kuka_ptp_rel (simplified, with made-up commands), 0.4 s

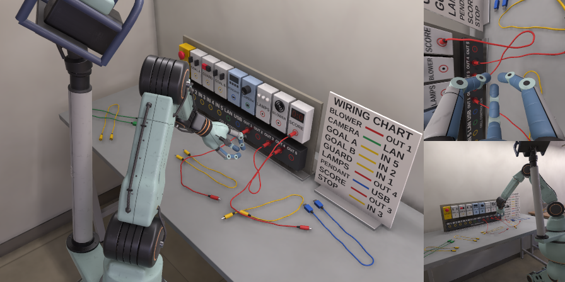R joints -46 20 115 101 -49 136, 455 248 148, 68 -26 -69, -58 39 -72, 15, tips 0 -16 147, 14 8 147, -13 7 147. Torso joints 230. Base. Camera -272 -687 1044, 45 67 -59, 83 -56 -1

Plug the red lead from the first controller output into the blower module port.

PTP_REL {A1 -6.67, A2 5.00, A3 0.23, A4 9.22, A5 -9.76, A6 6.26}
GRIP(15.9)
SET_middle({middle_x -0.9, middle_y 1.0, middle_z 0.0})
